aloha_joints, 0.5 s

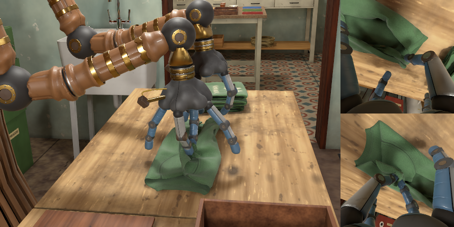R joints 1 8 -6 103 -1 -106 -67, 609 -209 53, 8 -2 -100, 32 95 1, 0, tips 0 -11 179, 116 0 177, 1 9 179, -116 0 177. L joints -16 20 -5 90 3 -101 -13, 676 24 72, 12 -8 -99, -82 55 -14, 60, tips 0 40 179, 146 0 158, 0 -39 179, -146 0 157. Torso joints 485. Camera 611 -1205 500, -5 94 -34, 100 4 -3
[-0.275, 0.341, -0.079, 1.573, 0.059, -1.770, -0.224, 0.31, 0.000, 0.040, 0.179, 0.146, 0.000, 0.158, 0.000, -0.039, 0.179, -0.146, 0.000, 0.157, 0.012, 0.141, -0.099, 1.804, -0.018, -1.858, -1.161, 0.00, 0.000, -0.011, 0.179, 0.116, 0.000, 0.177, 0.001, 0.009, 0.179, -0.116, 0.000, 0.177, 0.485]

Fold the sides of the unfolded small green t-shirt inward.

[-0.275, 0.342, -0.079, 1.573, 0.059, -1.770, -0.224, 0.31, 0.000, 0.040, 0.179, 0.146, 0.000, 0.157, 0.000, -0.039, 0.179, -0.146, 0.000, 0.157, 0.022, 0.177, -0.098, 1.806, -0.015, -1.889, -1.215, 0.00, 0.000, 0.017, 0.161, 0.117, 0.000, 0.176, 0.000, -0.029, 0.149, -0.116, 0.000, 0.177, 0.485]
